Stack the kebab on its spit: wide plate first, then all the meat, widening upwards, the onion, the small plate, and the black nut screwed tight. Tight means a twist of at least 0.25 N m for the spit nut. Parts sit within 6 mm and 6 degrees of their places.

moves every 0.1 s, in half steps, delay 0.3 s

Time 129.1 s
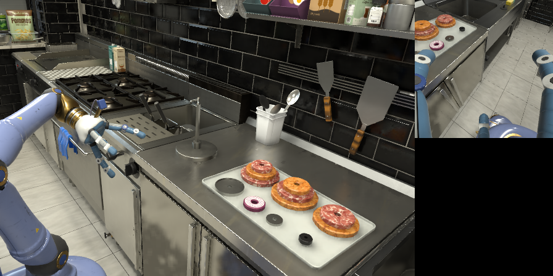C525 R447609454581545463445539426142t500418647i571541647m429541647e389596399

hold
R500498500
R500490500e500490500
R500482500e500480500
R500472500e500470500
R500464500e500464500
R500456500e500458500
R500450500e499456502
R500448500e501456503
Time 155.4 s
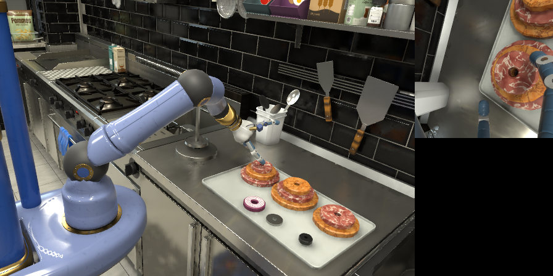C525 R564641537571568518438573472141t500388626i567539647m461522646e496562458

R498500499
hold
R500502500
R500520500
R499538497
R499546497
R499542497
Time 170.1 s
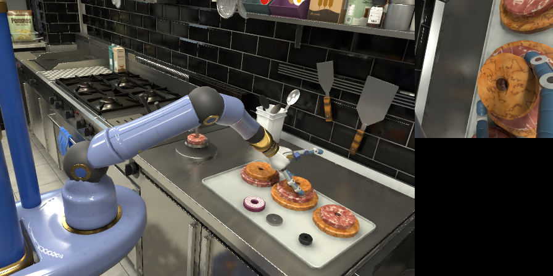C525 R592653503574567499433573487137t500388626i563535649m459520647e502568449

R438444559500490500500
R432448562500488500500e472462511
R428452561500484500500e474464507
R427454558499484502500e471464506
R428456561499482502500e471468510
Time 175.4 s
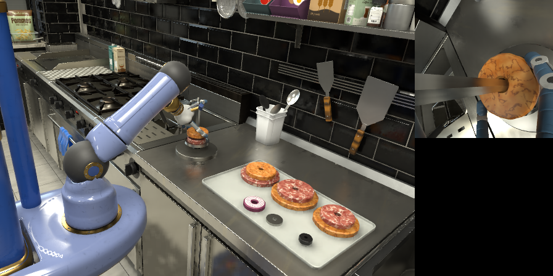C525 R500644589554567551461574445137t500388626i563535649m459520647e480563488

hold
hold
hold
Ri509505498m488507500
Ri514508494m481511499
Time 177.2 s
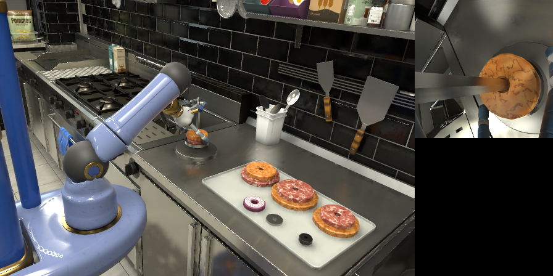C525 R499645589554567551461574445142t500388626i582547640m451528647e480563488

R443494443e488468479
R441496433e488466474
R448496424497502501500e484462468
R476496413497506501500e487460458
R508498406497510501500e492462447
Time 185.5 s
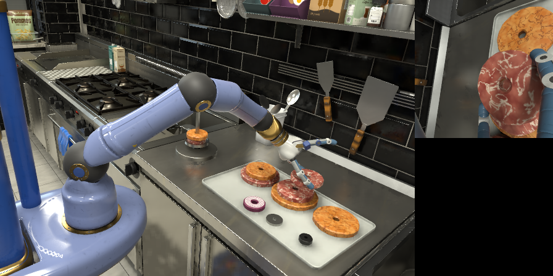C525 R592635494574567495433574490142t500388626i570537647m455526647e494556445

R428462574499478502500e471474508
R429462572499478502500e471474508
R427464571499478502500e471474510
R423462571500478500500e471476510
R423462571502478501500
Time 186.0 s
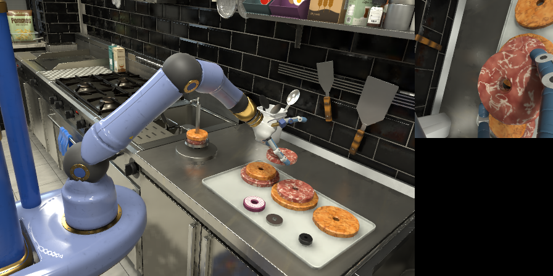C525 R573625514574567510436574478142t500388626i570537647m455526647e485547448

R425462572499478502500
R425462572499478502500
R427462571500478500500
R428460570500478500500e486490511
R428460570500478500500e491496514
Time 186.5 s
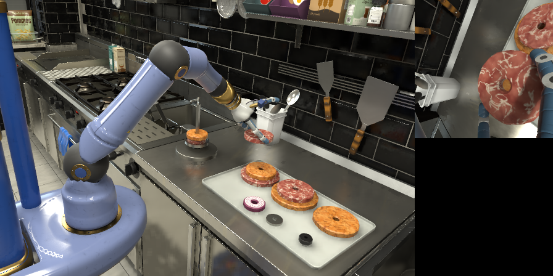C525 R554615534570567524441573466142t500388626i570537647m455526647e478541452

R426460573502480501500e491498518
R428460574502480501500
R428458574500480500500
R429460572500482500500
R428464570500482500500
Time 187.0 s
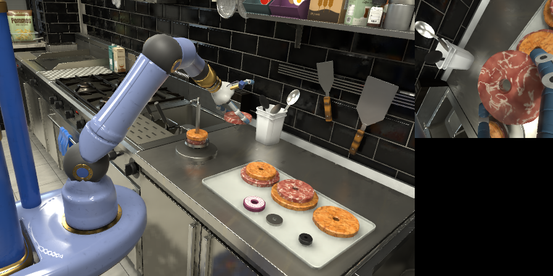C525 R535605554564567537449573455142t500388626i570537647m455526647e474540456

R426470570500484500500e498510537
R424474570500486500500
R422482573502486501500
R422488573502488501500
R434492563500492500500
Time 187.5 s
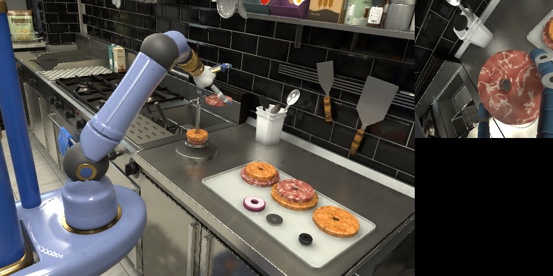C525 R516596573558568546456573448142t500388626i570537647m455526647e473542466

R449494551
R473498527
R491498509
hold
hold
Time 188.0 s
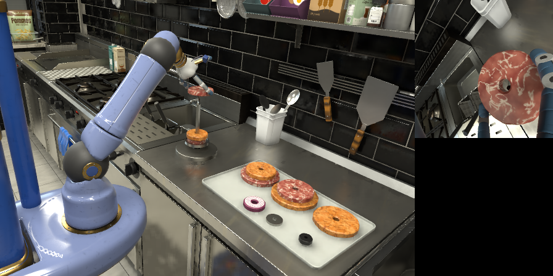C525 R499594590554568550460573444142t500388626i570537647m455526647e469546479

R499516497e509504495
R501532494
R503540495
R503538495
R501540498
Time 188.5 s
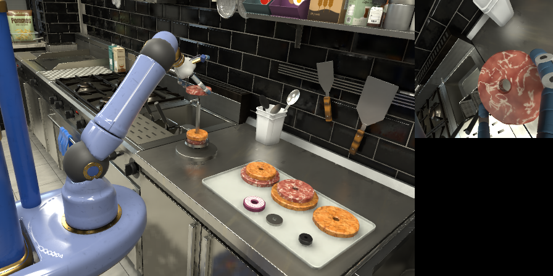C525 R499596590554568550460573445142t500388626i570537647m455526647e470546479

R502542501
R499544502
R496550498
R496560498e514516509
R499574497e517524515
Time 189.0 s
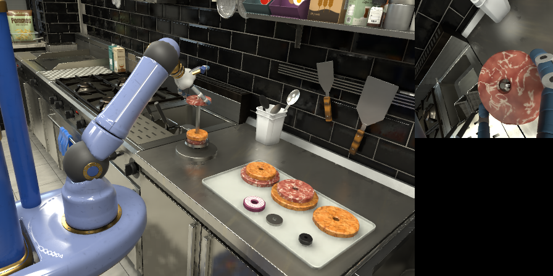C525 R500607590554567550460573445142t500388626i570537647m455526647e471548480

R501586498e515528519
R499590497e514530522
R501578498e515530520
R501564498
R500544500
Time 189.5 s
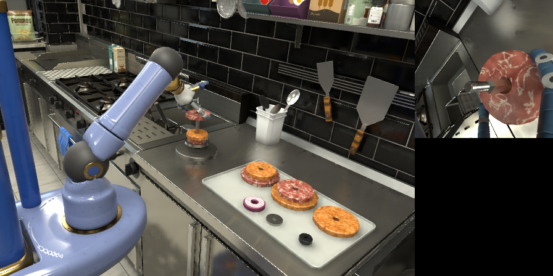C525 R499626590554567550460573445142t500388626i570537647m455526647e475555484

R500526500
hold
hold
hold
R500500500i507504497m493505500
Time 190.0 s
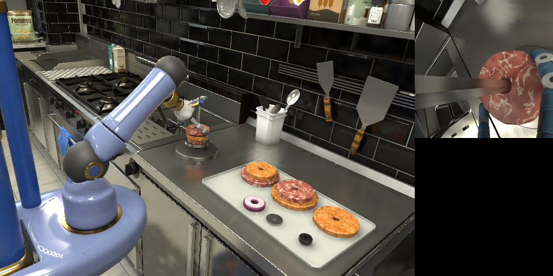C525 R500639590554567550460573445142t500388626i570537647m455526647e477559488

Ri517510490m484509499
Ri518511489m481511497
Ri517511488m487507498
Ri506505495m500500499
Ri499501500m506497501
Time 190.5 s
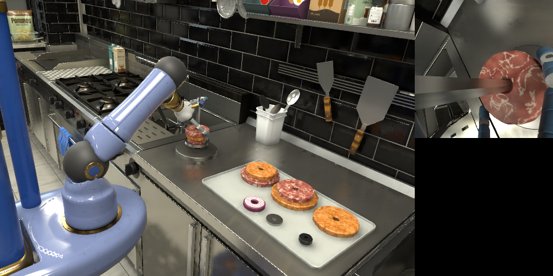C525 R500639590554568550460573445142t500388626i583545640m442533647e477559488

Ri496499502m506496501
Ri497500502
hold
Rm501499500
hold
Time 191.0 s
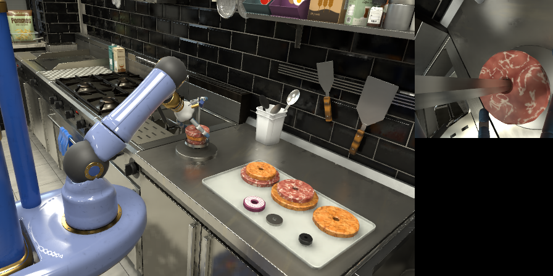C525 R500639590554568550460573445142t500388626i587550637m444532647e477559488

hold
R486490484
R467482466
R450480447
R441484438500500500500e482456464
R442486441
R450488451
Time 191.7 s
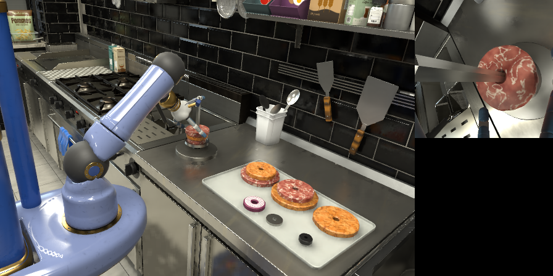C525 R494637584554567550460573445142t500388626i586550637m445532647e474553484

R471492473
hold
hold
hold
R498500499t500504504i495497504m494504501
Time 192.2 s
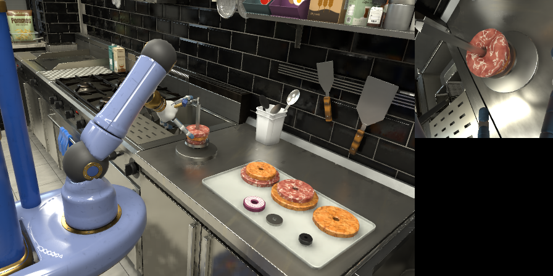C525 R484634574554567551460574445142t500388626i586550637m445532647e470546479

Rt500516514i488493508m495503501
Rt500525518m495503501
Rt500517512m494504500
Rt500524512i497498501m493504499
Rt500528511m493504499
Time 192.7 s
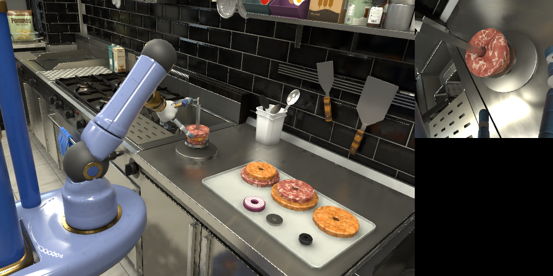C525 R484634574554567550460573445142t500403639i577545644m439535648e470546479

Rt500529509m493504498
Rt500534504m493504498
Rt500536500
Rt500535496m498501499
Rt500534491
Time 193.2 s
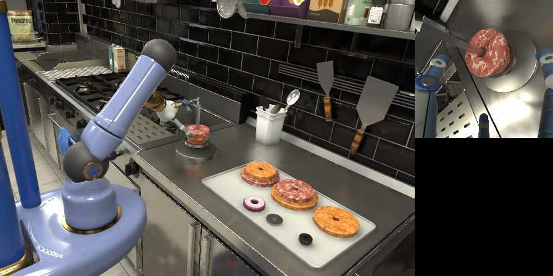C525 R484634574554567550460573445132t500446655i574543645m428542646e470546479

Rt500532487
R504498497502502501500t500530483
R523494480506510510500t500527478
R547488463513522520500t500522476
R571480446524540534500t500514479e519480438
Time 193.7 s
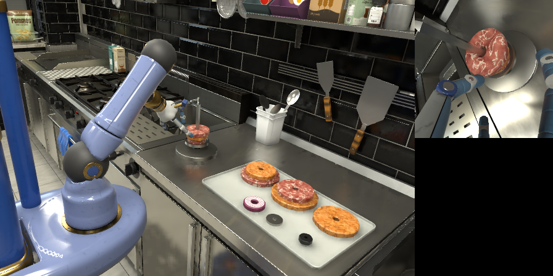C525 R484634573554567550460573445099t500502641i574543645m426543645e470546478

R583474438532558544500t500507488e520480427
R589468432536570553500e511478423
R585466430540576555500t500501500e505480427
R581468435540580555500t500500498
R578472440540582555500
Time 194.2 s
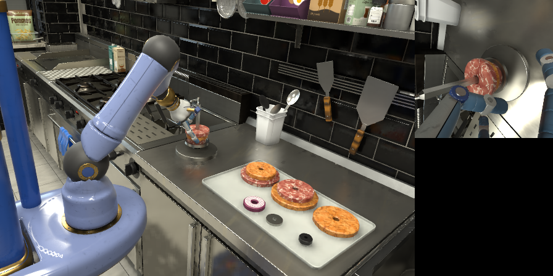C525 R500630559551573545423562486115t500526613i574543645m426543645e473541462

R578474445539584552500t500500497
R577476446536586549500t500499497e511502463
R576476444534588548500t500499497e514504467
R575478441535588546500t500499496e512504470
R576486444534590543500e515508478
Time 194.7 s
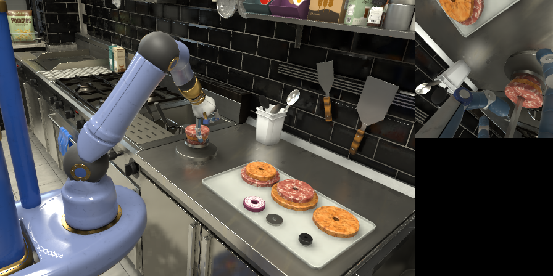C525 R517623545544581538424511564115t500525610i574543645m426543645e474539448

R578498449533592541500e520516490
R581522457532594540500e530524501
R579546461530594539500
R567574477529594536500
R551598491526592533500t500500501
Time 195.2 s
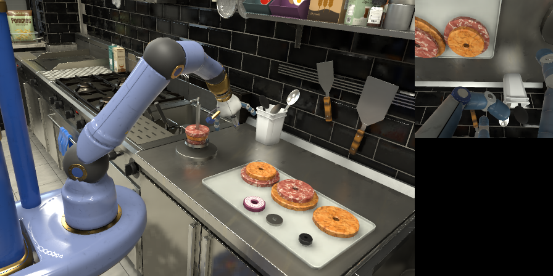C525 R537621533538587530501467594114t500525606i574543645m426543645e480542444

R540610504523584527500
R533608510518572522500t500501501e542556547
R524590510511550514500t500501502e535550537
R516566508506528505500e523536527
R506534505
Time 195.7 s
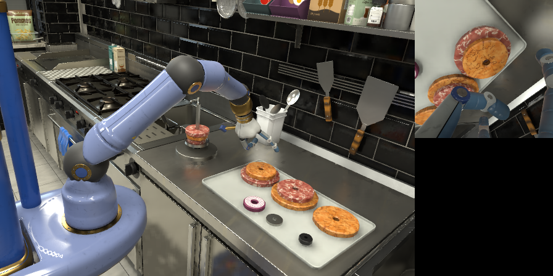C525 R553644533533592522575461553114t500525607i574543645m426543645e491555454

Rt500499497
hold
R497498501500500500500
hold
R499504502
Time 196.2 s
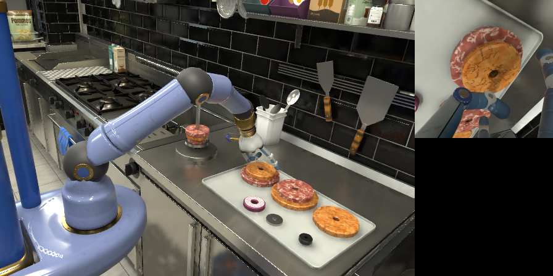C525 R555653534533592520582461542114t500525606i574543645m426543645e494559458

R500522500500496500500
R502540501500492500500
R502546501500492500500t500500501
R500544500
R498534499500498500500t500501501
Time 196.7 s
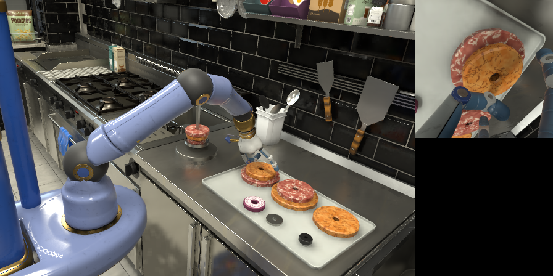C525 R555656534532592521582462543114t500525606i574543645m426543645e495560458

R500522500t500501501
R500510500t500500502
R500502500t500500502
Rt500500501
Rt500498498
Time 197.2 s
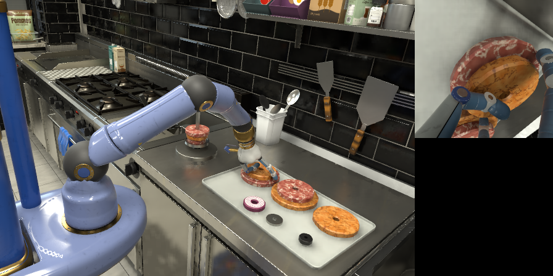C525 R555665534531592522580462546115t500525608i574543645m426543645e498565460

Rt500495502i494497502m506497502
Rt500492504i490494504m511494504
Rt500492504i481489506m520489506
Rt500494502i480489505m520489505
Rt500498498i480489504m520489504
Rt500502493i479491504m521490504
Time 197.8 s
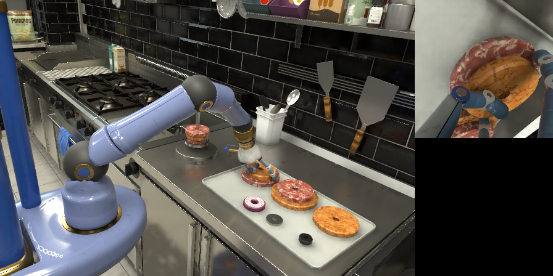C525 R555665534532592522580462546100t500521608i567539648m434538648e497565460

Rt500506487m520491503
Rt500507494
Rt500504503i480493503
Rt500501508
hold
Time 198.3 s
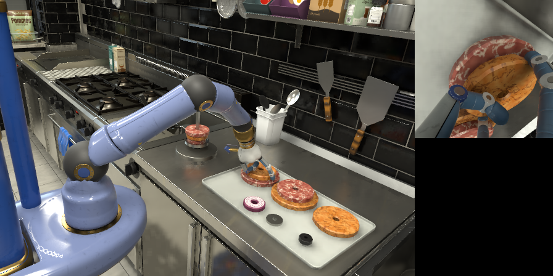C525 R555665534532592522580461546096t500523597i564534649m437534649e497565460

hold
R498484499
R495462502
R480438513500498500500
R461424525500496500500e477464493
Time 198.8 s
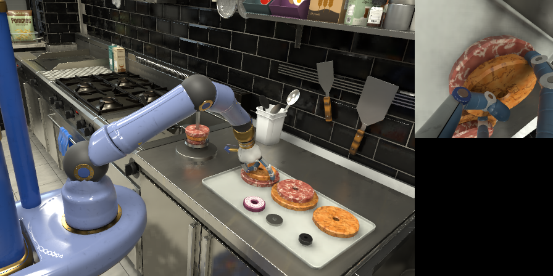C525 R555664534532592522580462546095t500524605i564532649m437531649e497564459

R447420541500492500500
R444426546500490500500
R442430550500490500500
R443432548500488500500
R444430546499488502500
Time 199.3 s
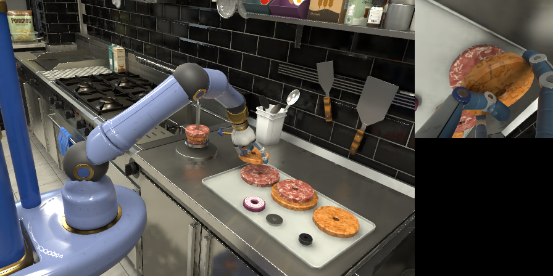C525 R545646542531592523577461550094t500524605i564531649m437529649e491555459

R445430544499486502500
R444428546502486501500
R441430549502486501500
R441428549500486500500e480490517
R445428544500486500500
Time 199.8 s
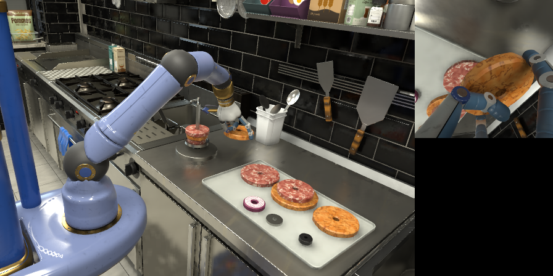C525 R530628554528592527571462559094t500524605i564531649m437529649e483549463

R445430544500488500500
R440436546500488500500
R432444553500488500500
R427452558500488500500
R424464561500490500500
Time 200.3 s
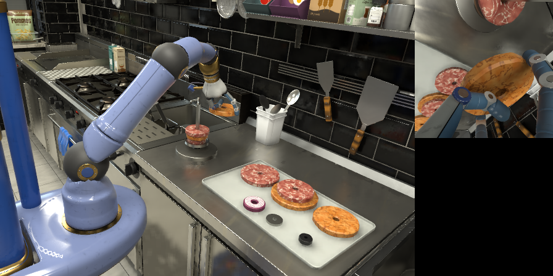C525 R516611565524592529565462566094t500524605i564531649m437529649e478546467

R425474559502492501500e478510545
R433484550e483512540
R450492538
R472498522501500498500
hold
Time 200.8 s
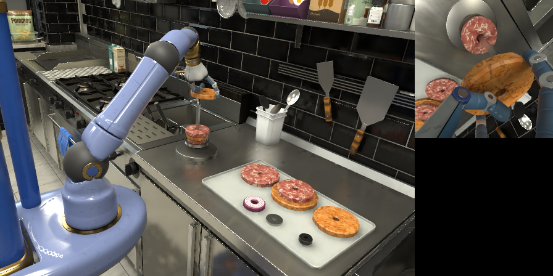C525 R494601581521593531559462572094t500524605i564531649m437529649e471548480

hold
hold
R501514503
R505530504
R505542504
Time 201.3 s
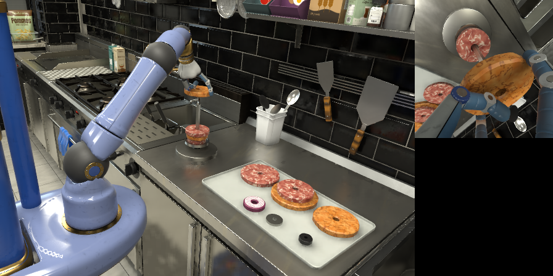C525 R491601584522592531558462572094t500524605i564531649m437529649e470549482

R502544501
R498546499
R499546497
R502550496
R500556496
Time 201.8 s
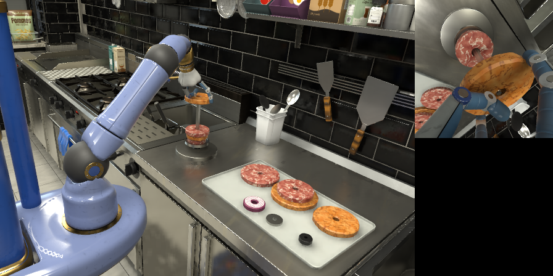C525 R491612585522592531558462572094t500524605i564531649m437529649e471550483

R499570497e519516503
R499584497
R500584500
R499568502
R498546499
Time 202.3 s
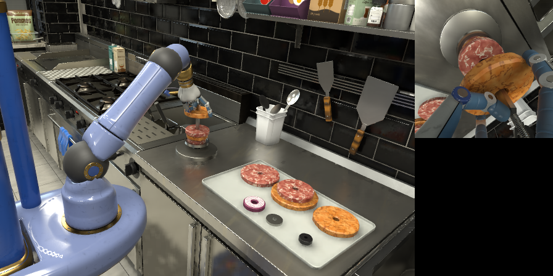C525 R492630585522592531558462572094t500524605i564531649m437529649e475554484

R502528496
hold
hold
hold
hold
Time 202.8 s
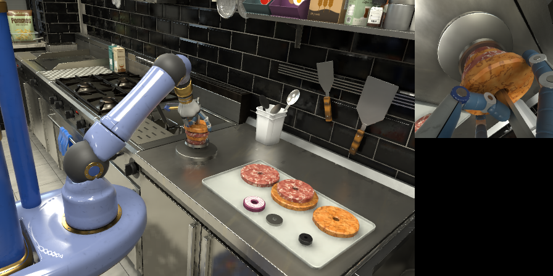C525 R492641585522592531558462572094t500524605i564531649m437529649e476557486

Ri503502501m498501501
Ri510506497m490506497
Ri514508494m487508495
R500502500i516510492m486510493
Ri511509494m490510495
Rt500500501i504507497m494509496
